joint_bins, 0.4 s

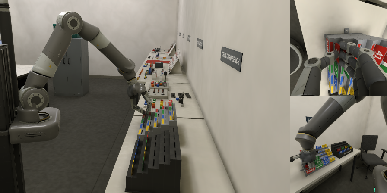R joints -16 23 5 109 -42 39 55, 640 134 92, 38 -14 -91, 86 -31 41, 0, tips 0 -11 175, 30 9 178, 0 9 178, -30 10 177. Torso joints 655. Base. Camera 248 -1273 567, 26 93 -26, 97 -26 2

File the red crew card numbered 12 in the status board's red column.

118 128 120 134 114 120 148 0 128 128 128 128 128 128 128 128 128 128 128 128 128 128 128 128
